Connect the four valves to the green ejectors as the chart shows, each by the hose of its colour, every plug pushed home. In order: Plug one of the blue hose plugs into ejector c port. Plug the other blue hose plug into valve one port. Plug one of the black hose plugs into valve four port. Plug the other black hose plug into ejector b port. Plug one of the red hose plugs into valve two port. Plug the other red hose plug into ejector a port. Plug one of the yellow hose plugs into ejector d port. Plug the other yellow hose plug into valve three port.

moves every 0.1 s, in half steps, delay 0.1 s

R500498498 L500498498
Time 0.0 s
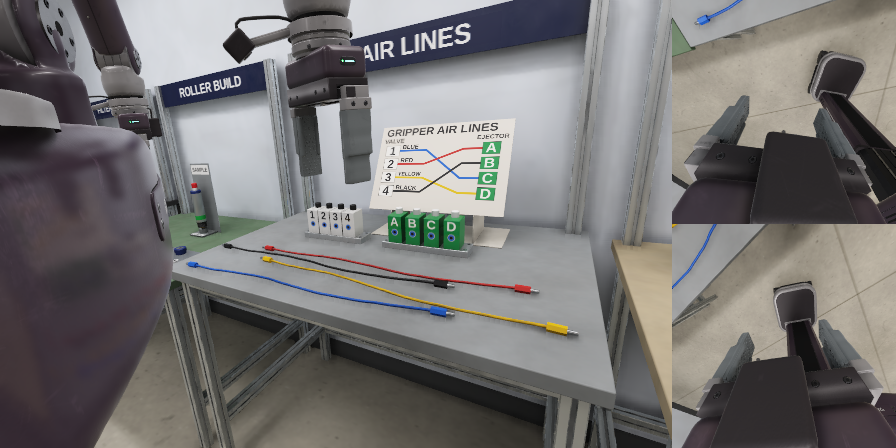C516 R496516350500600500553500415094e482409304 L397521427499600501553501415094e409409384

B501503505
B505510517
B510519532
B515527546
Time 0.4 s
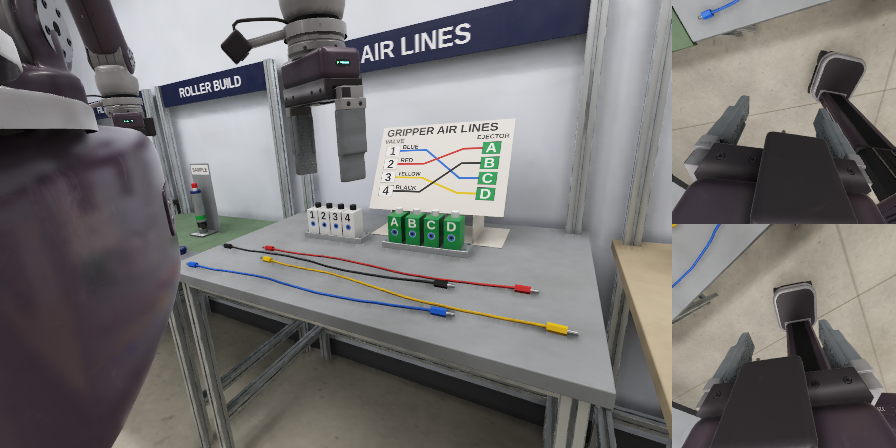C516 R494516354500600500556500417094e482409307 L392520428499600501556501417094e406409386

R497502508 B518534557
B519539565
B520541569
B519540568
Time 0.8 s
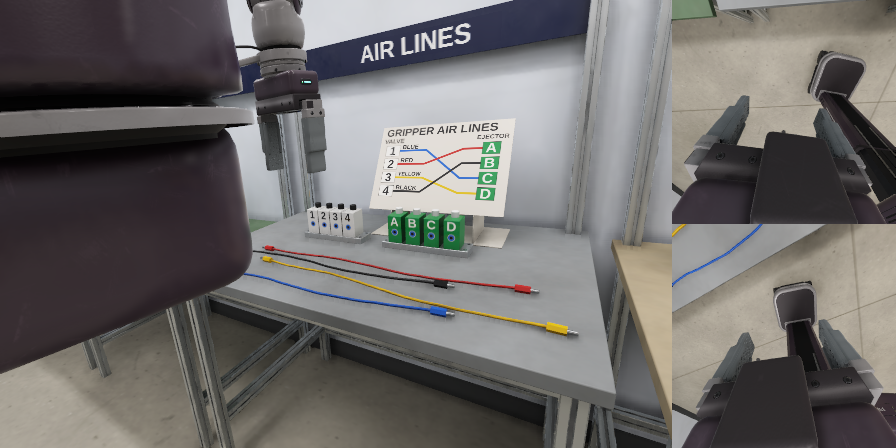C516 R479517383500600499570500429094e477409331 L366521437499600500570501428094e389409396

B518537562
B516531552
B512524540
B507515526
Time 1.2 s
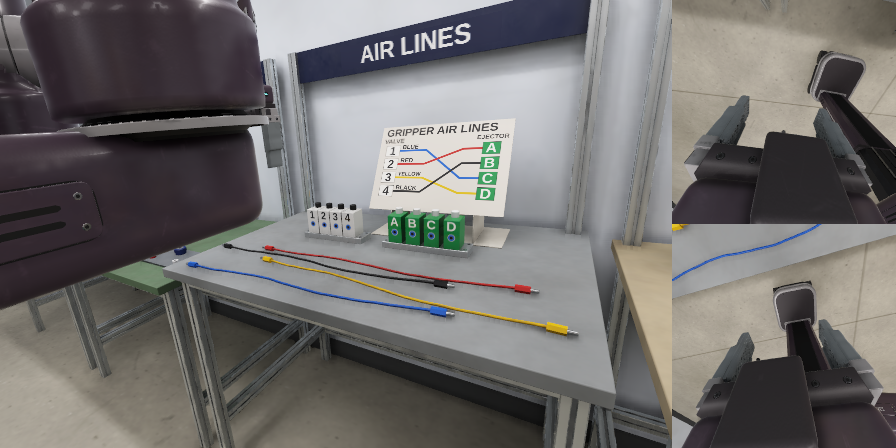C516 R459516407500600499581499442094e466409356 L339521440500600500581500442094e368409404

hold
hold
hold
hold
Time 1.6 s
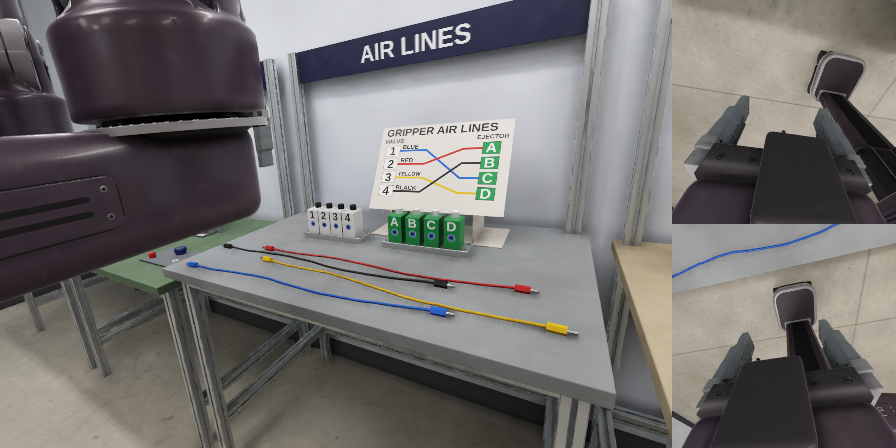C516 R456516409500600500583500445094e463409362 L334520439499600500583501445094e363409404

hold
hold
hold
hold
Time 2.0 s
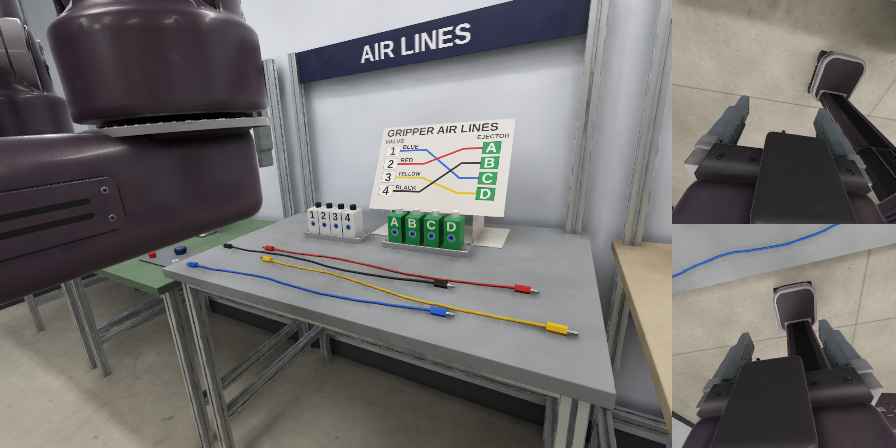C516 R455516410500600499583499445094e462409362 L334521439499600500583501444094e362409405

R504500494500502500495 L504498496500498500495
R512508497500506500500 L512506503500492500500
R522520500500514500488 L521518512500486500487
R542538499500526500500 L540534525500472500500
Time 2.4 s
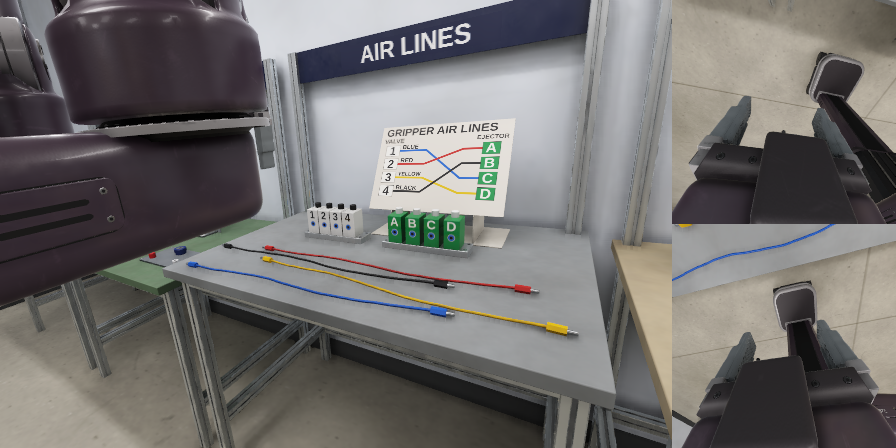C516 R457518410500600499581499442078e463410363 L336522440499600500585501448077e362410406

R562554499502538500484 L557548535500458500483
R580566499502546500500 L571560544500448500500
R591574497500552500484 L580566549502442500485
R591578497500556500500 L584570551502440500500
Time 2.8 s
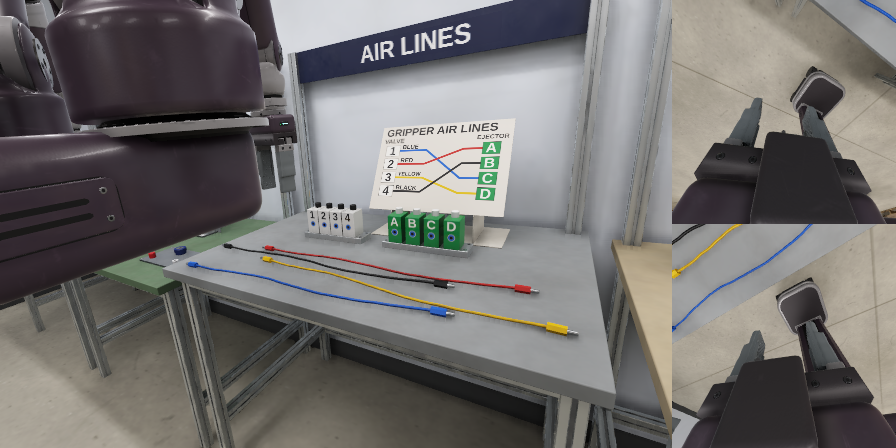C516 R472531410500600499560500420047e469415369 L349534449500600499598500479047e365416415

R591578497502556498492 L582572551502440500492
R591578497502556498500 L582572551502440500500
R591578497502556498500 L582570551502440500500
R591578497502556498500 L582570553502440498500
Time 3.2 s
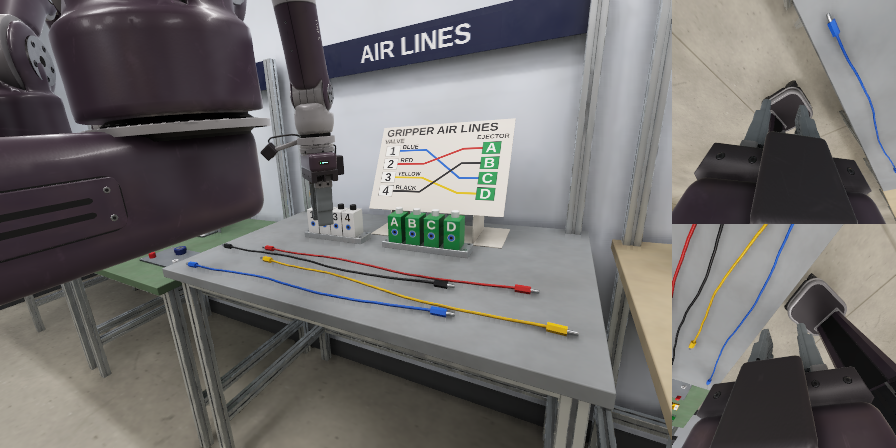C516 R491548409499600499521500402037e482427377 L367550461499600499597501525037e374429430

R591578497502556498500 L582572555502440498500
R591578497502556498500 L582572555504440500500
R589576497500554498500 L582570555504440500500
R581570497500550498500 L574564550502446498500
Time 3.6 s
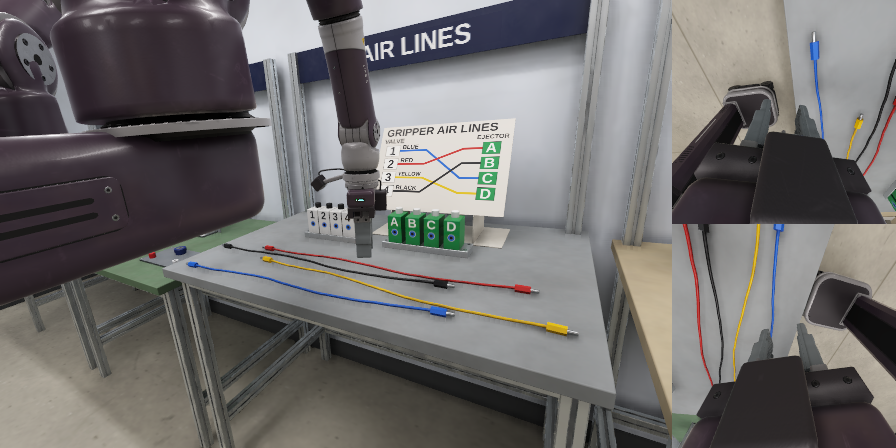C516 R510566409499600500479499402037e497443382 L385567473499600499576501565037e386445441

R568560498502544498500 L563554543502454498500
R548542498502532498500 L546538530504466498500
R530524498502520498500 L529522518504478498500
R516510497 L513508507
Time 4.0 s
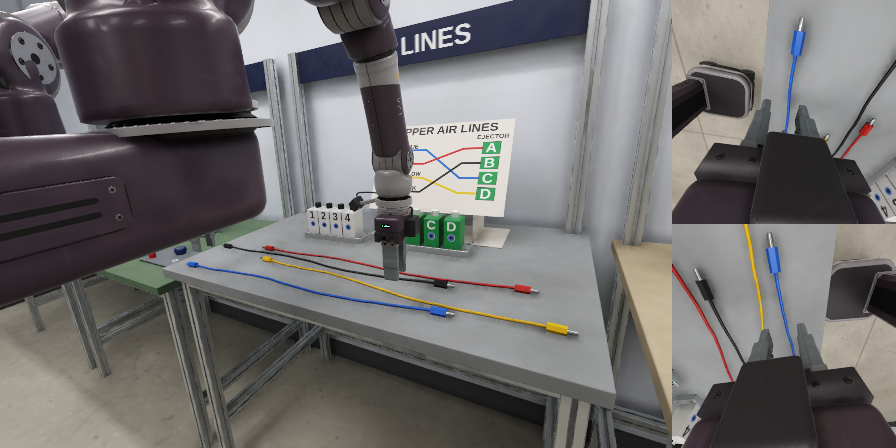C516 R523578409499600500452499412037e507457382 L397578481500600499552501585037e395460445

R504502496500502498500 L504500500502498500500
R500498498
hold
hold
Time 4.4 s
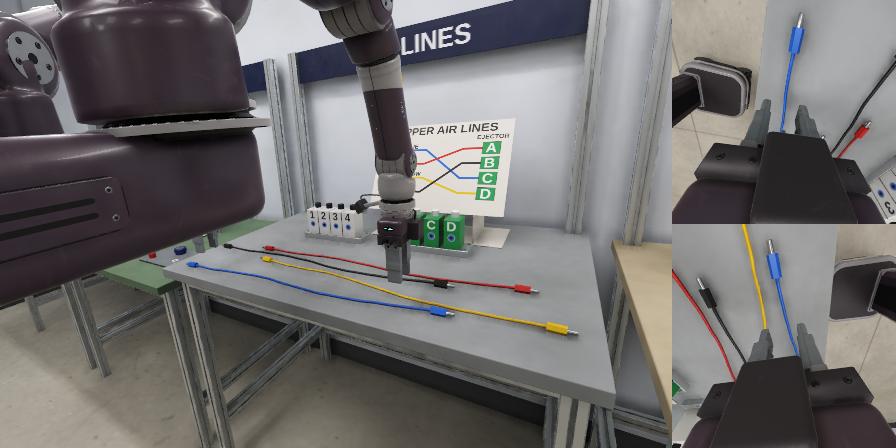C516 R525579409500600500450500414037e508459382 L398578482500600500550500587037e396462445

hold
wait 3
R500496496 L500496496
hold
R500498496 L500496496
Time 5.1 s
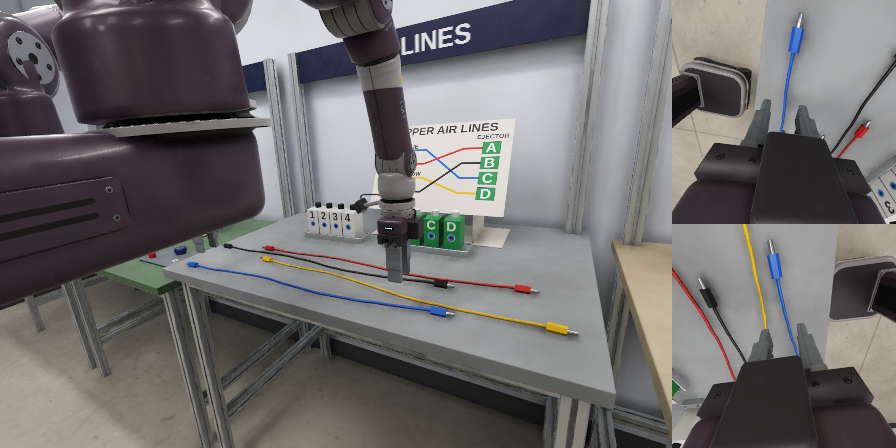C516 R525578409500600500450500413037e508459382 L398578482500600500550500587037e396461445

hold
hold
R509504491 L490504503
R521512486 L477510510
R536522477 L462520517
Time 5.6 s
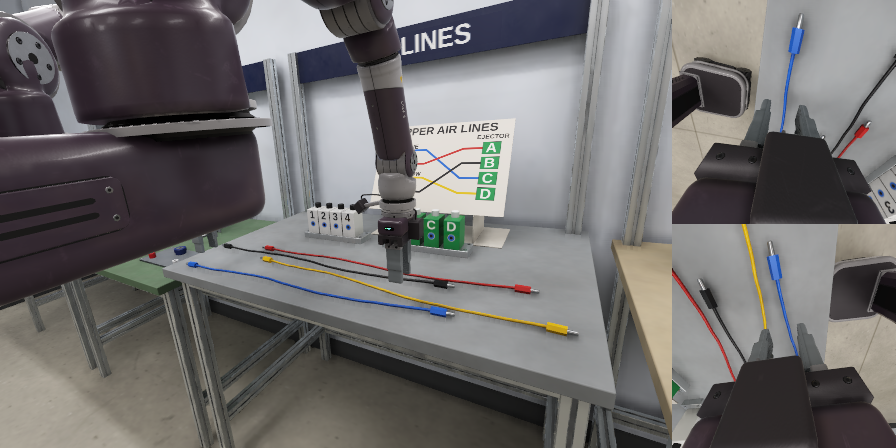C516 R525579408500600500450500413037e509459381 L397579482500600500550500587037e396462446

R549528470 L450528524500498500500
R555532466 L446532526
R553532468 L448530526
R540524473 L458524519
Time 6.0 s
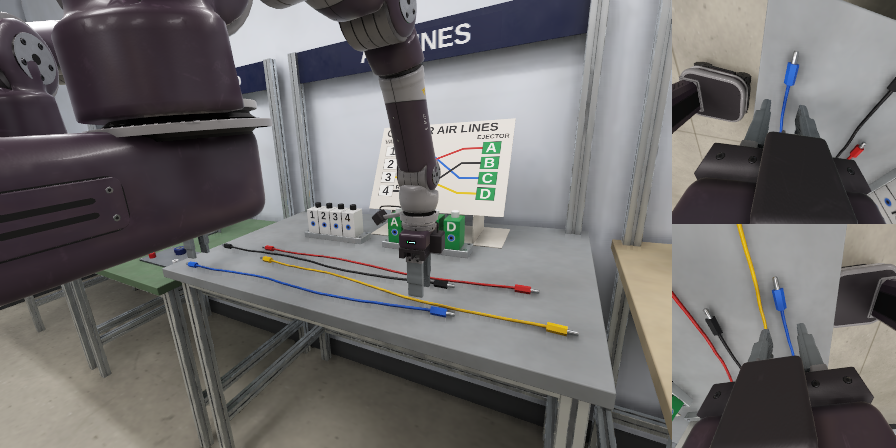C516 R535585403499600500450499413037e516465378 L387585488500600500549500587037e389471447

R528514482 L471514512
R513506489 L486506505502500500500
L496500500
R500500498
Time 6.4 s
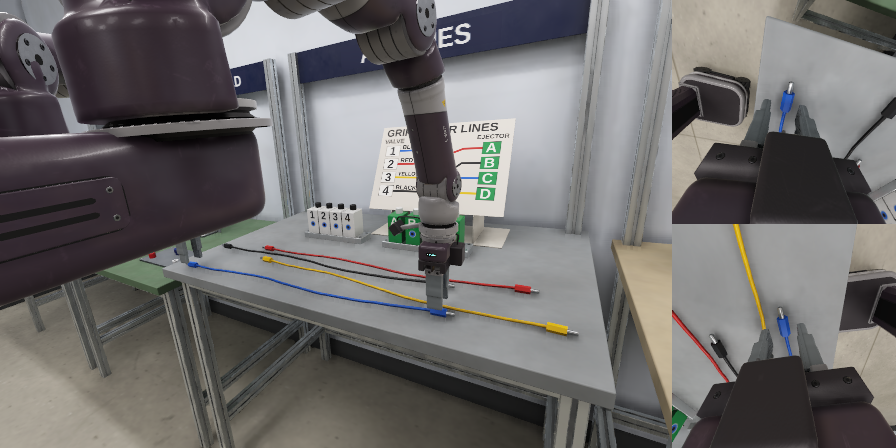C516 R541589399499600500450499413037e520470375 L380589491500600500549500587037e385478447

hold
R500498498
hold
hold
hold
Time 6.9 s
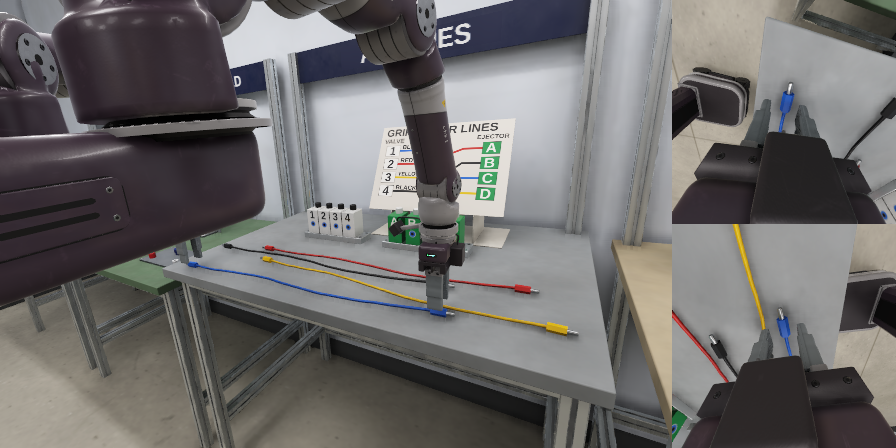C516 R541589399500600500450500413037e520470375 L380589491500600500549500587037e385478447

R500504498500498500500 L500502500
R498510500 L500508504
R498516500 L500516504
R500522500 L500522502502500500500
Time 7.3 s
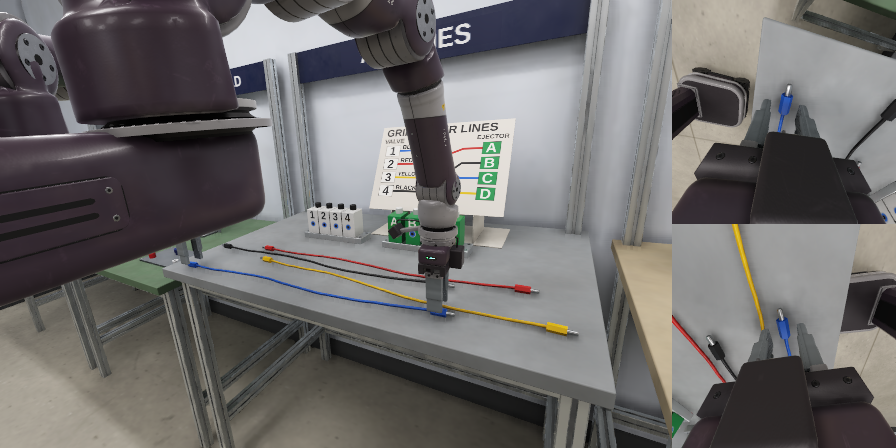C516 R541591399500600500451499413037e520471375 L380590492500600500549500587037e385479447

R500520498 L500518500
R500514498 L500512498
hold
hold
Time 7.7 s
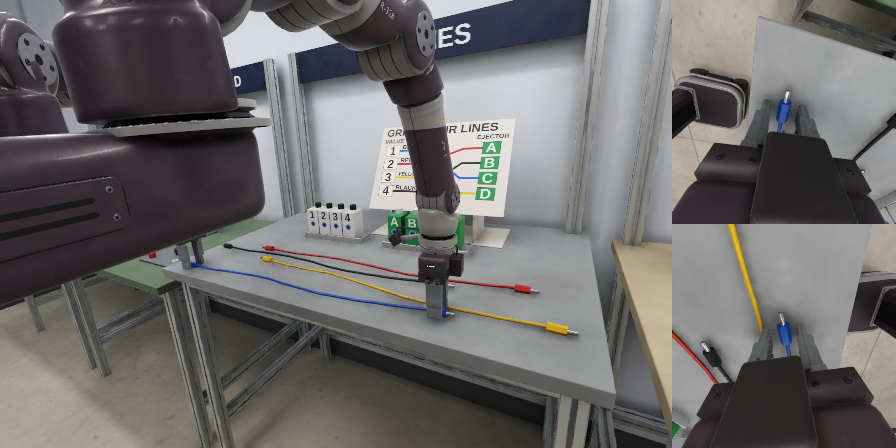C516 R541595399500600500451500413037e520475375 L380594492500600501549500587037e385484446

R500502496500500500500 L502498498
R500502496500500500463 L502498498500500500463
hold
hold
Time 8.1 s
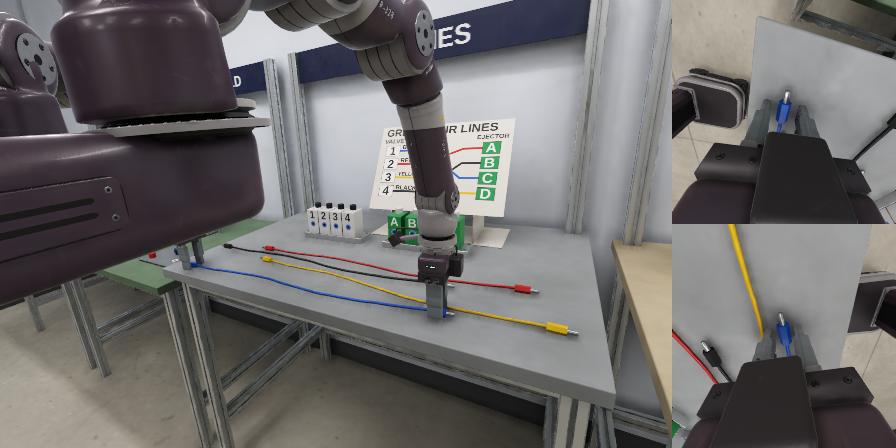C516 R541595399500600500451500413016e520475375 L380594493500600501549500587037e385485446

hold
hold
hold
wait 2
R498492498 L502490496
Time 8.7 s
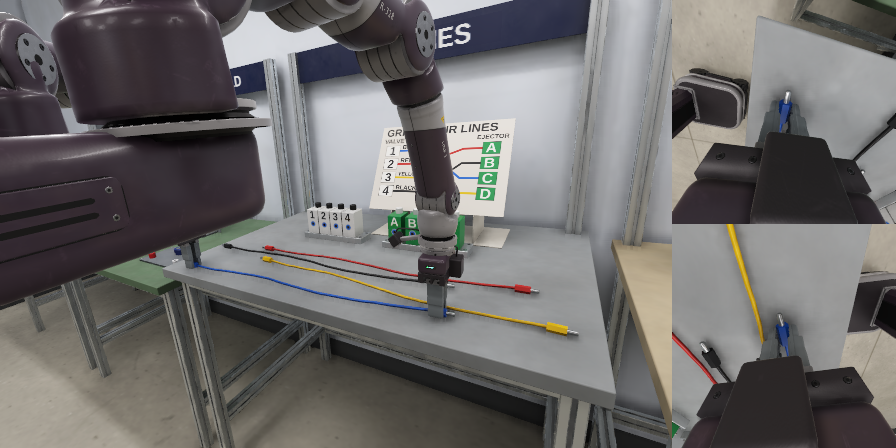C516 R541595399500600500451500413016e520476375 L380594492500600501549500587015e385485446

R498482500 L504480496
R494466500500498500500 L511468491500506500500
R490454499500494500500 L519458484500512500500
R486450501500488500500 L530456476500518500500
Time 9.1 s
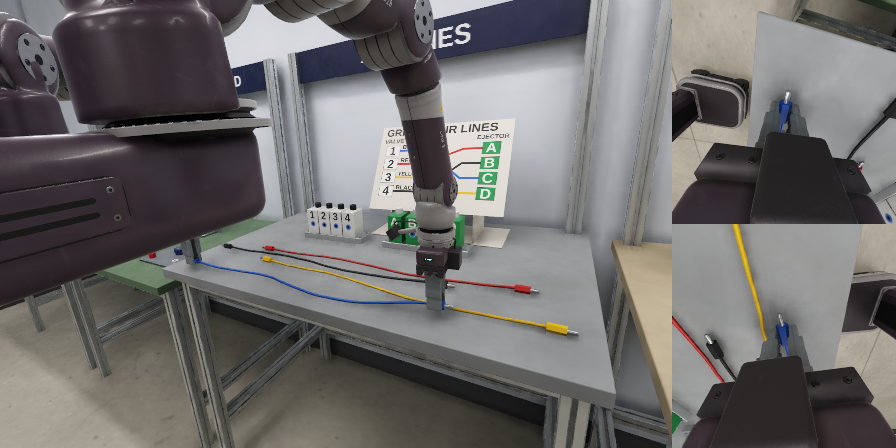C516 R540590399500600500452500412016e519471375 L382590491500600501552499585015e386480447

R482452501500484502500 L538462471498522500500
R484464501500486502500 L536474473498522500500
R488478501500488502500 L528484478498518500500
R494490500 L515492487498510500500
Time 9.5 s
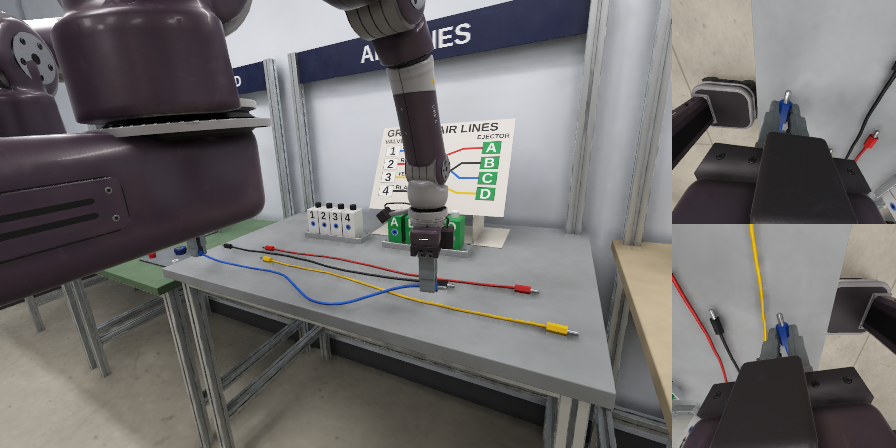C516 R537581400500600500461500408016e517462376 L390583486500600501565500576015e390469447

hold
L502498496
R500498498
hold
hold
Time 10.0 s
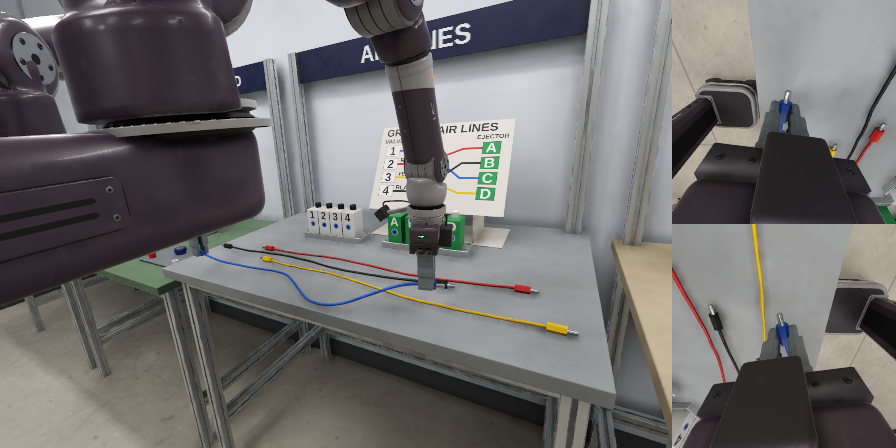C516 R536580400500600500463500407016e517461376 L391583485500600500567500575015e392467446

B503501500
B511504501
B522508501
B533512501
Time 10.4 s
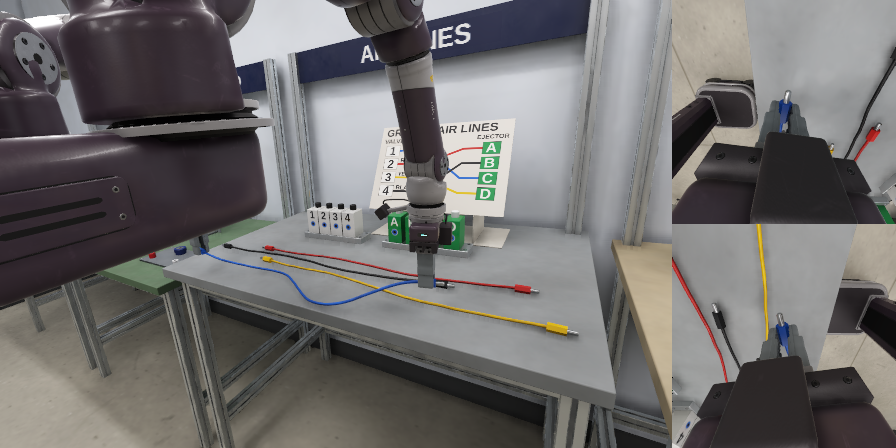C516 R537580403500600501463500407016e517461378 L391582488500600501566500575015e392468448

B543515502
B549517502
B553519502
B553519502
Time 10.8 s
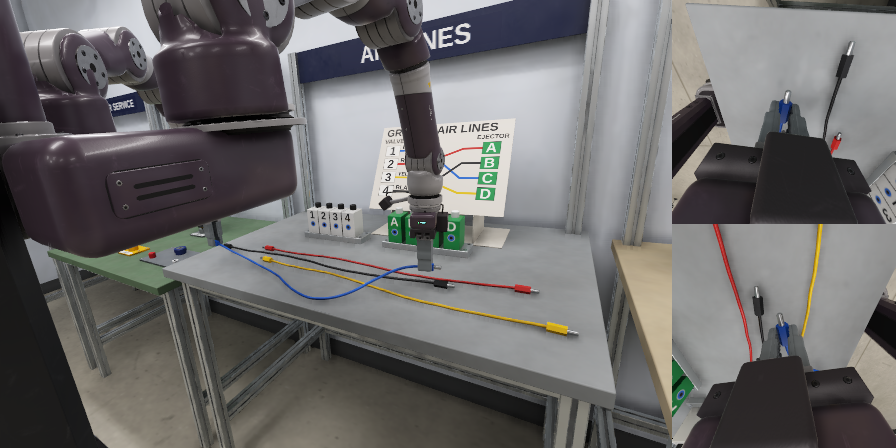C516 R542581425499600500463500407016e522461397 L396583509500600500566500575015e396468467

B551518502
B546516502
B538514502
B528511502
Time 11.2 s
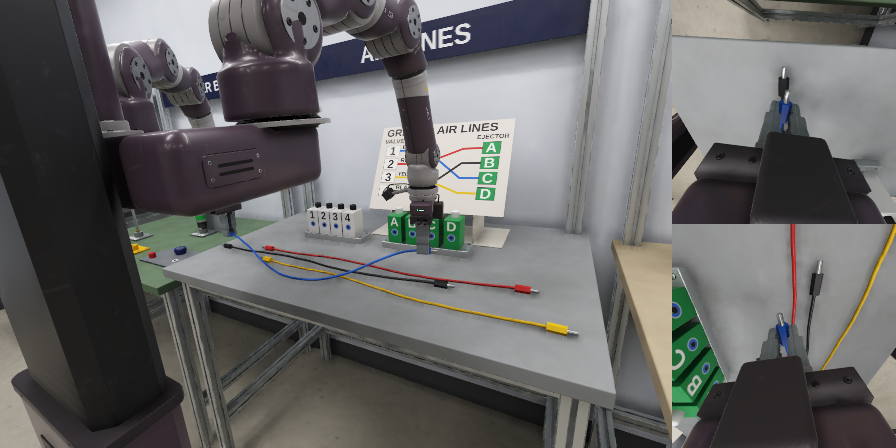C516 R547581448500600500464500407016e527460420 L400583531500600500566501575015e401467489

L498494494 B517506501
hold
hold
hold
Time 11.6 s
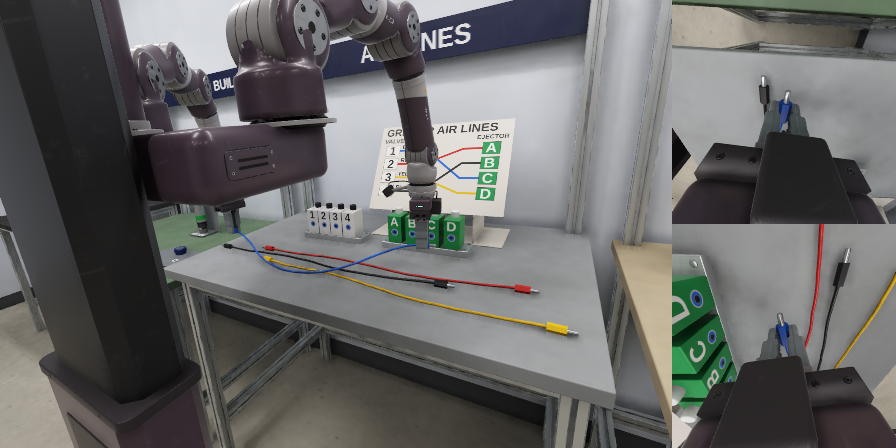C516 R548580454500600500464500407016e529460429 L401583537500600500565500576015e402467498

hold
hold
hold
hold
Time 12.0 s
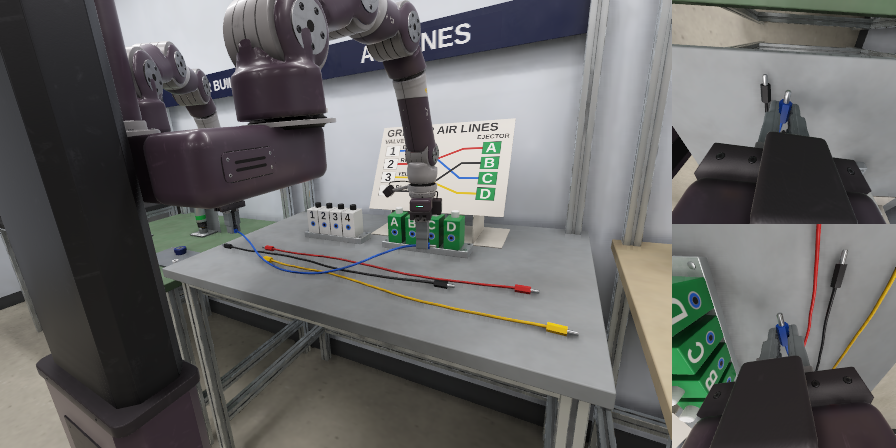C516 R548580454499600500464500407016e529461429 L401583537500600500565500576015e402468498

hold
R498496494500494500500 L507492491500508500500
R497494494500486500500 L519488486500516500500
R495492494500474500500 L534482479500528500500
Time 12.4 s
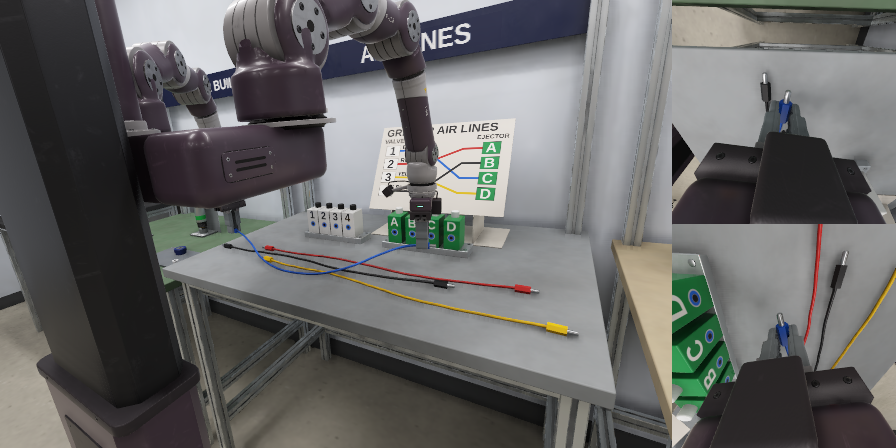C516 R547580453500600500468500405016e528460429 L402582536500600500569500573015e403467498

R493490489500462500500 L546474472500542500500
R491488487500454500500 L557468463500554498500
R493486487500450500500 L564466459500558498500
R497486492500446500500 L569470464498560500500
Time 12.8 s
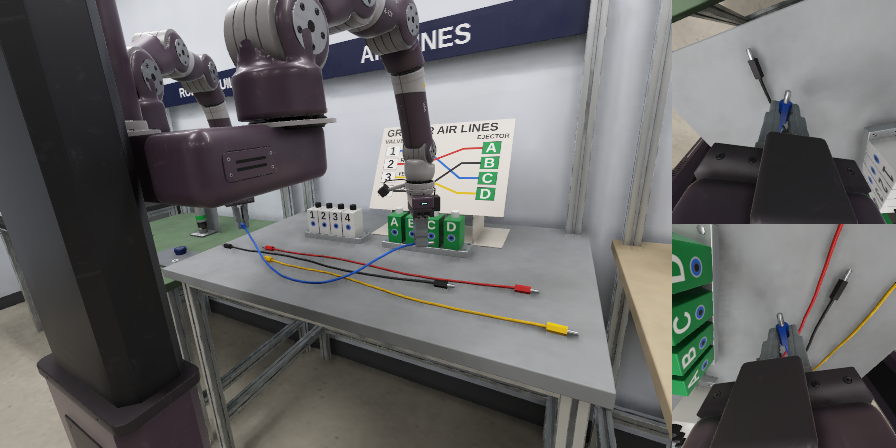C516 R546578452500600500497500400016e528458429 L413577529500600501589500545015e409459496

R504488498500444500500 L572476474498562500500
R515492507500444500500 L577486486498562498500
R529494514500442500500 L582496499500560498500
R538494521500440498500 L586504509500560498500
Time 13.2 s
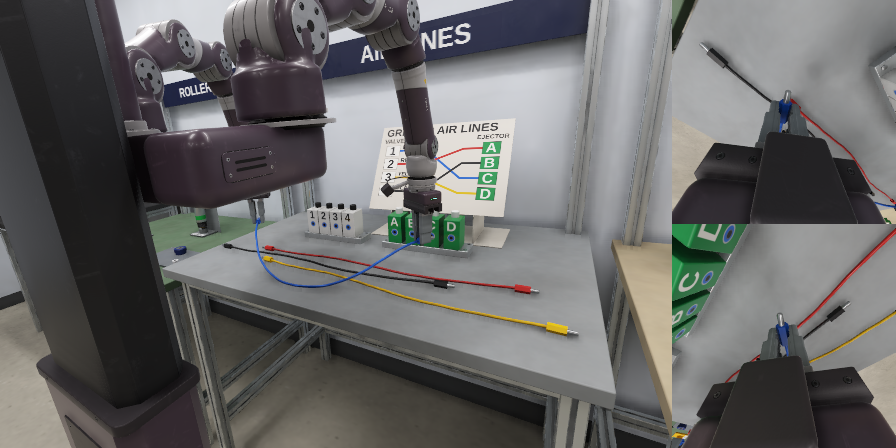C516 R548576453500600500540500408016e528456428 L430573525500600500600500500015e421454492

R544496526500440498500 L587508513500562498500
R540496523500444498500 L581508515502556498500
R535496517502452498500 L569506512502548498500
R523496512502466498500 L548504508500534498500
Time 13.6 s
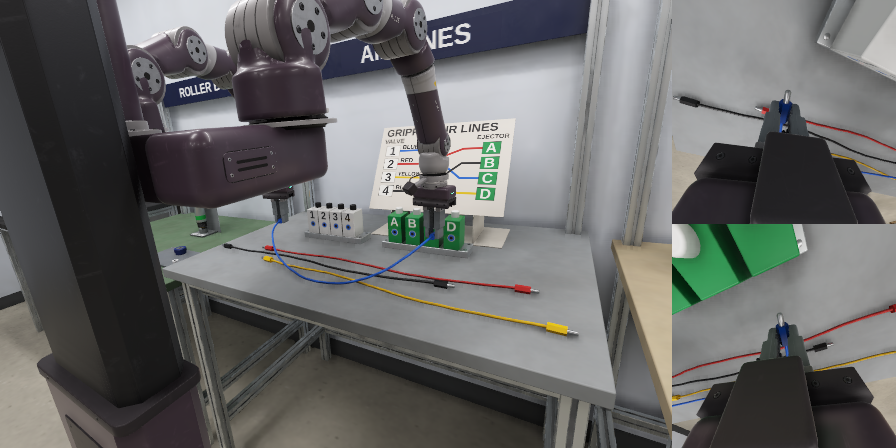C516 R557576458500600500575500434016e531460428 L448575528500600501590500457015e432460491

R513496507500478500500 L530502504500520498500
R506496502500490500500 L512500501502510498500
hold
L498498498500500500500
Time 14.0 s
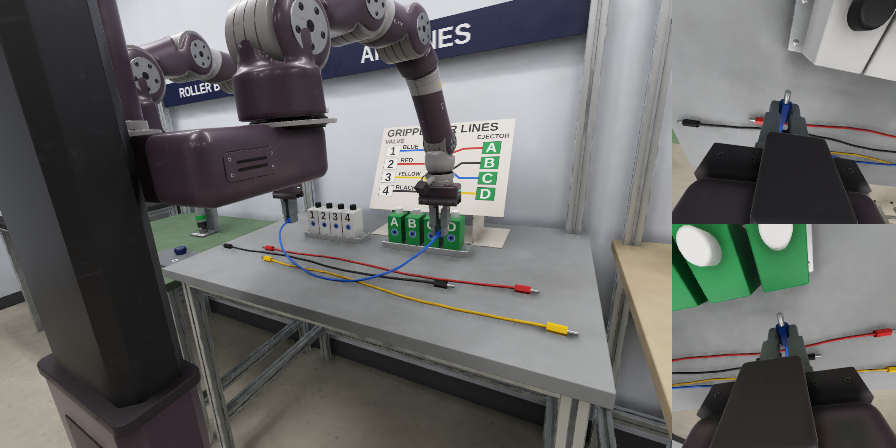C516 R560575460500600501584500445016e532462427 L454575529501600501583500445015e436463490

hold
hold
R498498498500498500500
hold
hold
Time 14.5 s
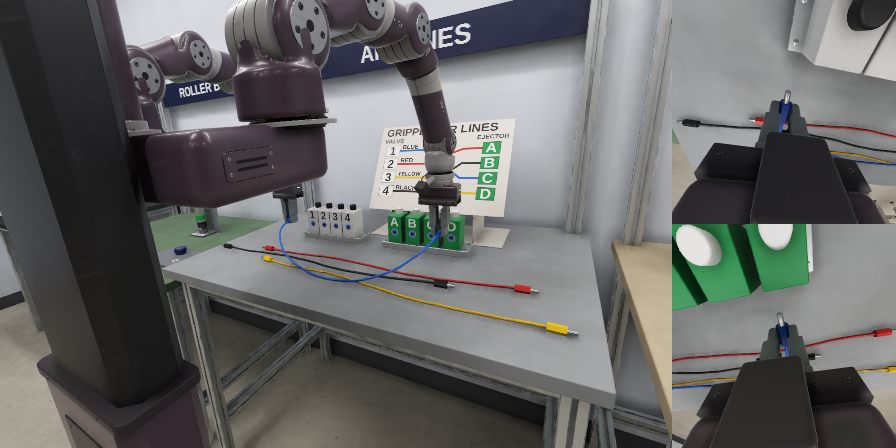C516 R560575459500600501584500445016e532462427 L454575529501600501583500445015e436463490

hold
hold
R491506507 L508504499
R485512517 L520510498
R478520524 L532518499
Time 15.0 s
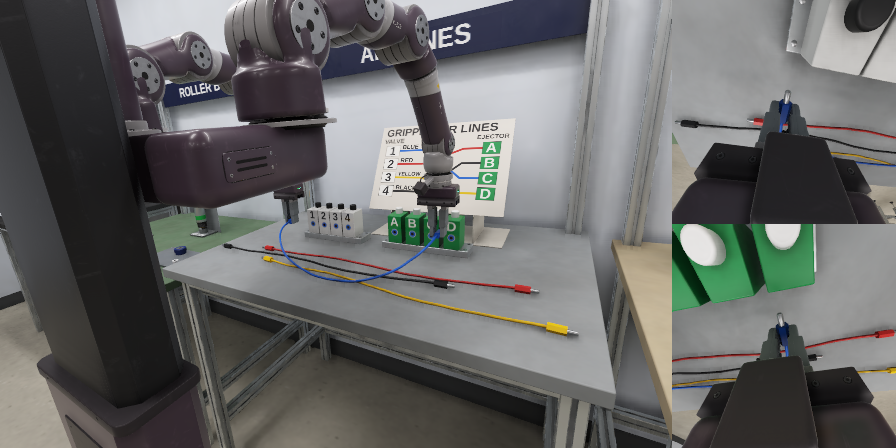C516 R559576461500600501584500446016e532463428 L455576529500600501583500445015e437464490

R473524532500502500500 L538522497
R475524530 L536522499
R484518523 L528516500
R493512517 L520510504
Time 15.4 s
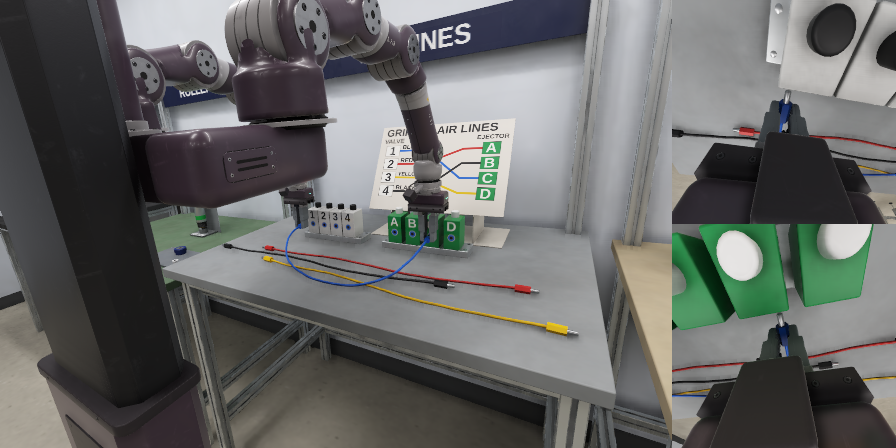C516 R555582467500600500583500445016e528469432 L463581529500600501583500445015e441471488

R499506514 L514506505
R503502512 L509502509
R507498513 L507498511
R509496513 L509496513
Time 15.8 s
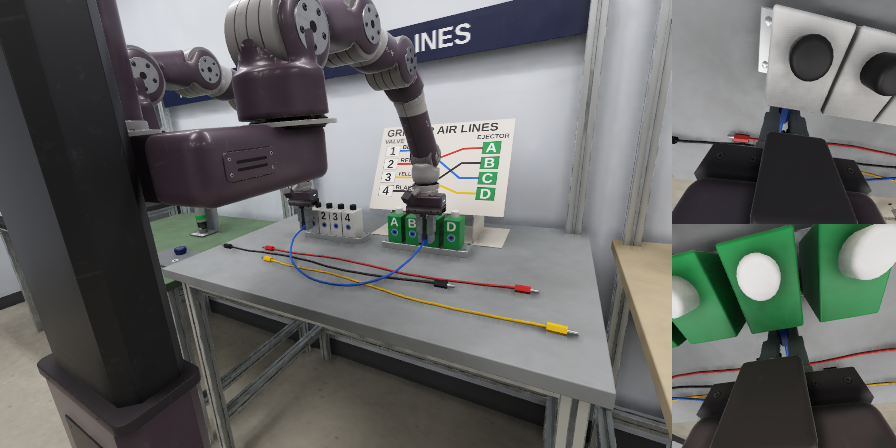C516 R555584471500600500583500445016e527474433 L466583531500600501583500445015e442475488

R507498511 L509498513
R507498511 L507498511
R507498511 L505498510
R505498508
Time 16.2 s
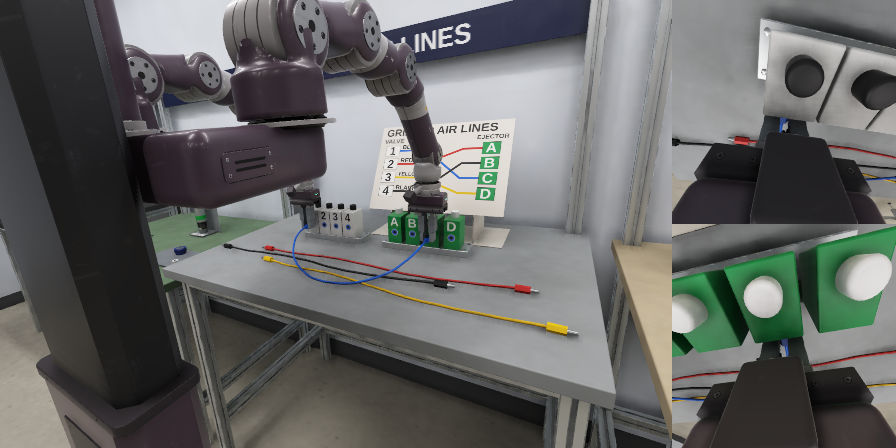C516 R556583473500600500583500445016e527477433 L468583533500600500583500445015e443479488

R503498508
L502498504
hold
R500498502 L502498502
R503498508 L505498508
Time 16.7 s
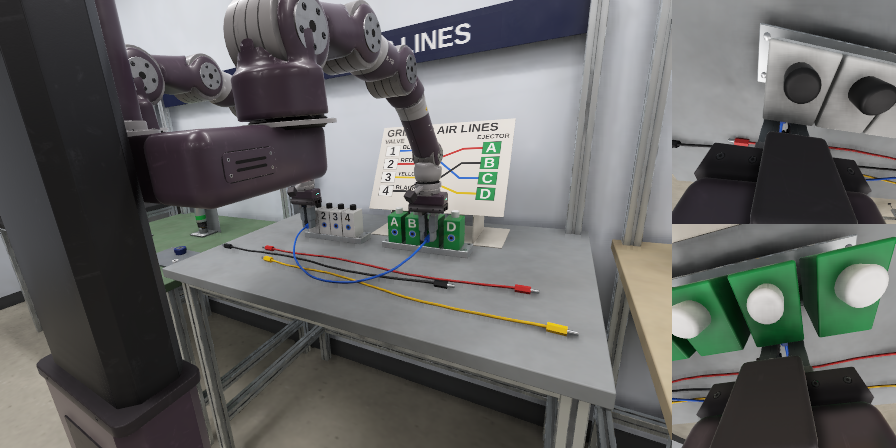C516 R557583474500600500583500445016e527478433 L468583534500600501583500445015e443480488

R507498515 L509498513
R510498519 L512498519
R514498523 L514498523504500498500
R514498525 L516500523
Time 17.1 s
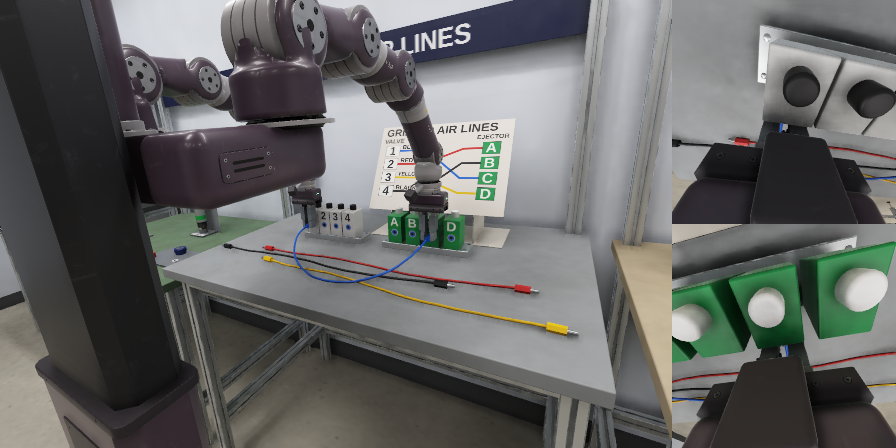C516 R557583474499600499583500445016e527481433 L468582534499600499584500445015e443483488

R514500525 L516500525
hold
L511498517
R507498513 L509498513
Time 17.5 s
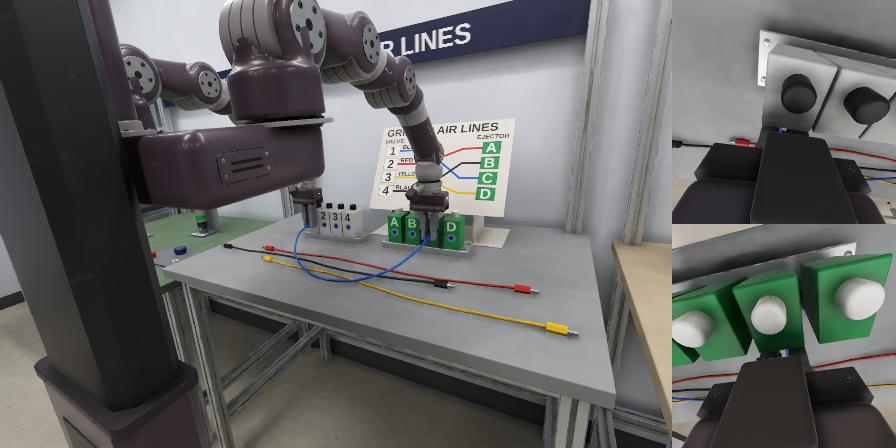C516 R558583475499600499583500445016e527483433 L469583535499600500584501445015e443486487

R503498508 L505498508
R500498502 L502498502
R496498498 L498498498
R496498496 L496498496
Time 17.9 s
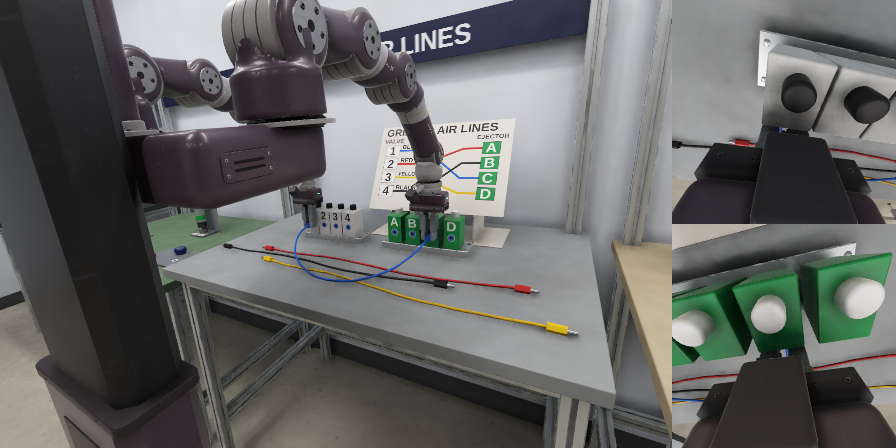C516 R558583475500600500583500445016e527480433 L469583535500600501584501445015e443482488

hold
hold
R498498498 L498498498
R498498500500500500519 L500498500500500500519
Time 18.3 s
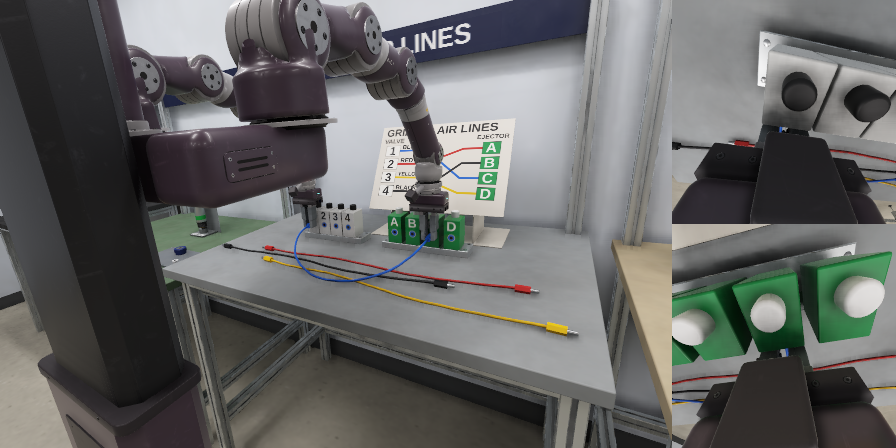C516 R558583475500600500583500445016e528478433 L469583535500600501584500445015e443480488

hold
R498498500
hold
hold
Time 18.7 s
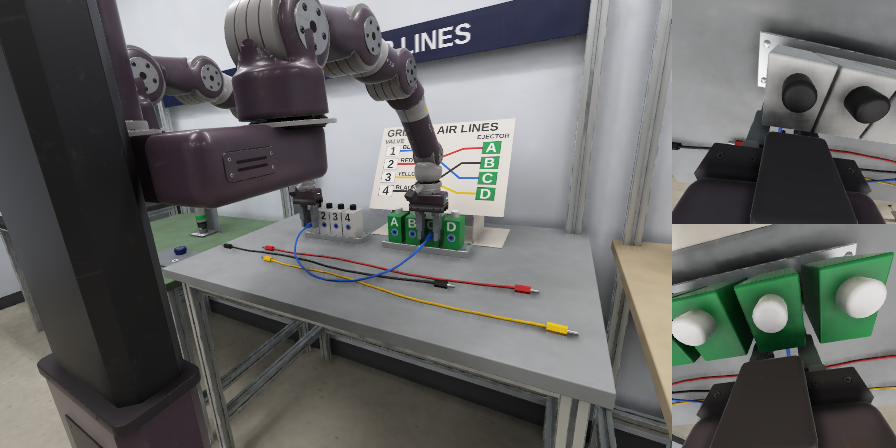C516 R558583475500600500583500445035e527479433 L469583535500600501584500445034e443481488

hold
R498490498 L498490496
R498480496 L496480496
R495466488500502500500 L491464491500498500500
R490454475500506500500 L479454482500494500500
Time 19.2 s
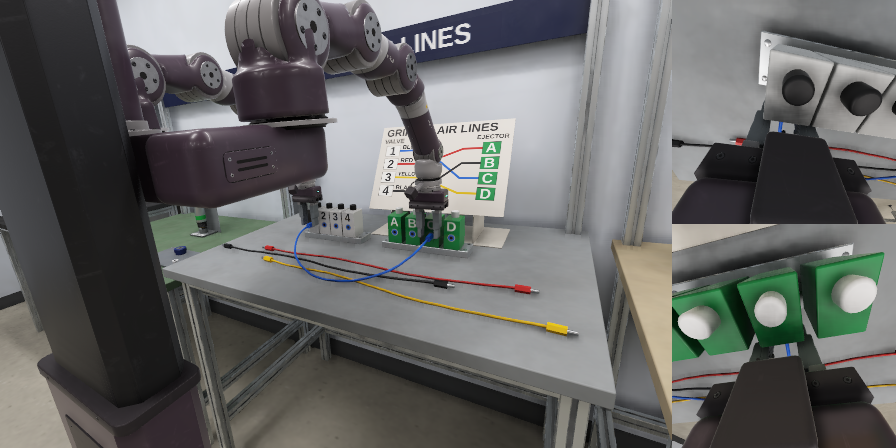C516 R558581475500600500583500445035e527477433 L469580535500600502584500445034e443478488

R484454455500516500500 L460452469500482500500
R477464432500530500500 L439458459498470500500
R475478414498544502500 L420472453498456500500
R473492408498554502500 L405486454498446502500
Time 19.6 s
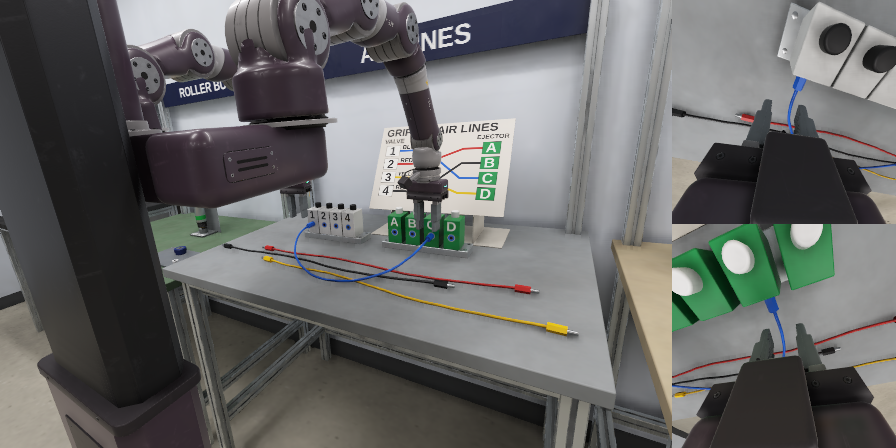C516 R554572464501600501573500431035e528461431 L459571528501600502592500460034e440462488

R478500422500560502500 L401498464496440502500
R485502443500562502500 L403506478496438502500
R491502465498562502500 L410512493498438502500
R495500482498562500500 L415516505500438502500
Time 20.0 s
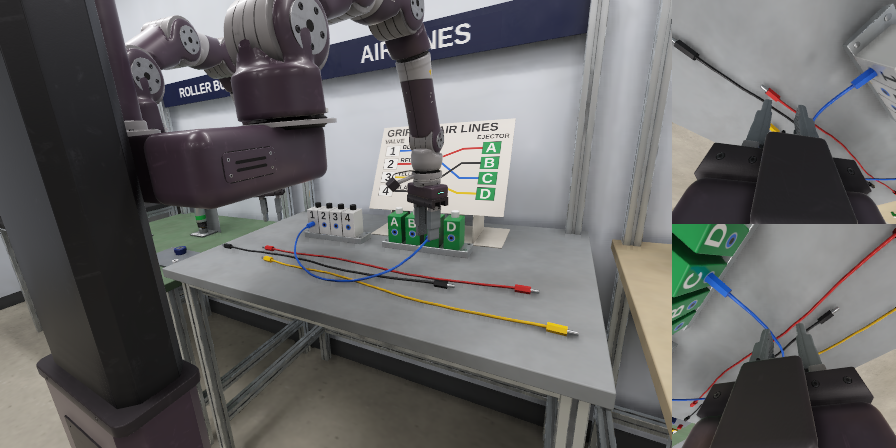C516 R549572449500600501535501406035e529452425 L438571522501600500600499504034e429453489

R497504484500562500500 L415518511500438502500
R498510478500562500500 L415520513500438502500
R499518462500562500500 L412520515500438502500
R502524448500560500500 L410520517500438500500
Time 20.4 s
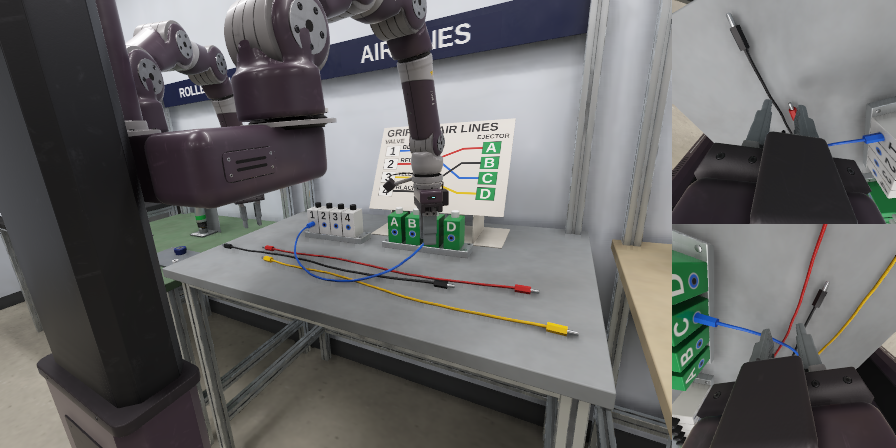C516 R549574444500600500488500401035e530452424 L419576525500600500587500550034e417456493

R503526444500554500500 L418520515502444500500
R500526448500546500500 L431518512502452502500
R499520460500534500500 L449512510500466502500
R500512474500522500500 L467508507500480502500
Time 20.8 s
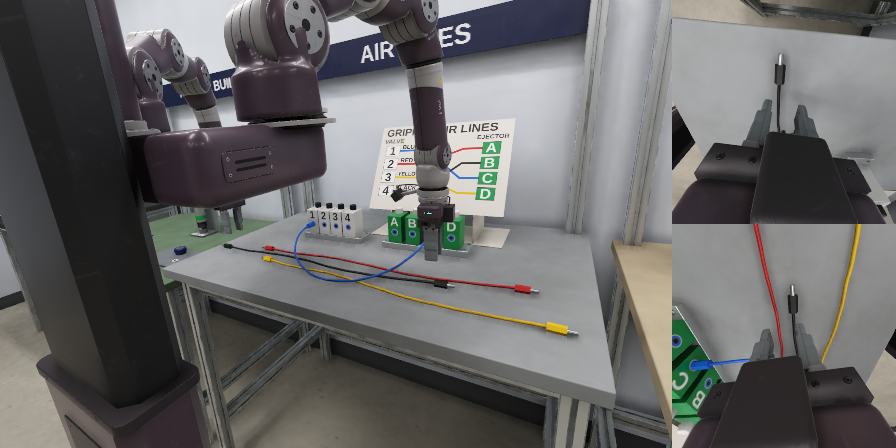C516 R549580433500600500451500413035e534455420 L403580528501600500561500579034e404461496

L484502503502490502500
R500500494500502500500
L500498498500500500500
R500498498
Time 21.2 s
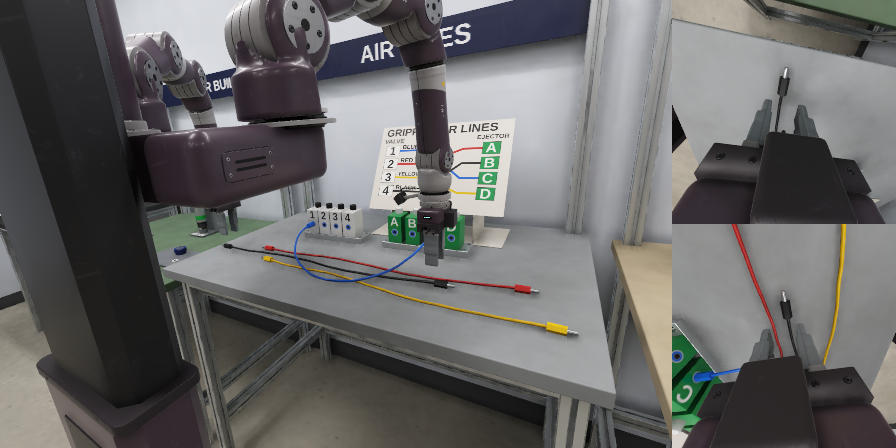C516 R549581431500600500445500417035e535456419 L400581529500600500555500583034e401462496

hold
hold
hold
R502510494 L496508498
R505522488 L490520499
